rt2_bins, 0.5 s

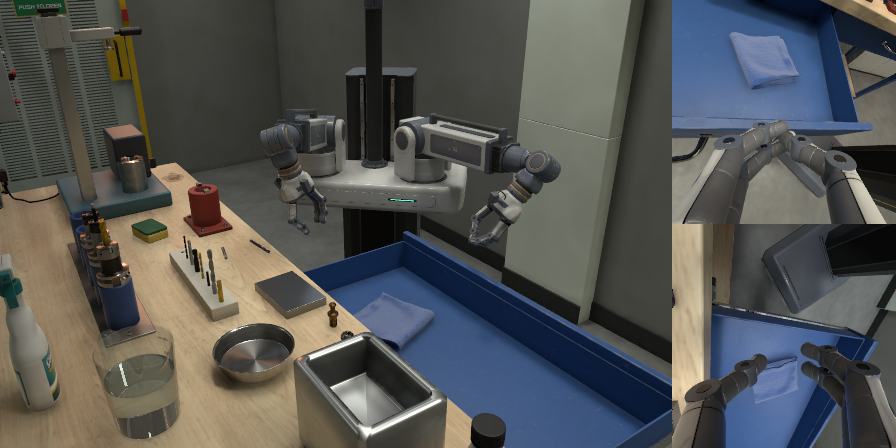R 450 -72 964, -15 27 -95, -86 44 26, 36, tips 0 -27 145, 12 26 147, -12 26 146. L 383 342 923, 18 -61 -77, -73 -60 31, 0, tips 0 4 144, 12 -4 145, -12 -3 146. Camera 1743 344 1563, -88 -24 -41, -25 97 -3

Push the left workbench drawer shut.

0 128 128 128 128 128 128 181 128 128 128 128 128 128 128 128 128 121 161 80 108 83 137 255 128 129 128 128 128 128 128 128 128
